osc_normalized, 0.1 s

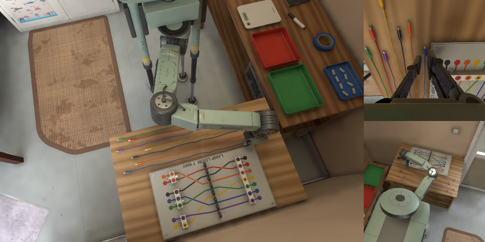R 697 211 59, 0 0 -100, 100 -2 0, 14. Base. Camera 851 -136 1038, -31 8 -95, 26 96 0

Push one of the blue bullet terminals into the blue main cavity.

[-0.004, 0.008, -0.046, -0.001, 0.001, -0.007, 1.00, 0.000, 0.000, 0.000]
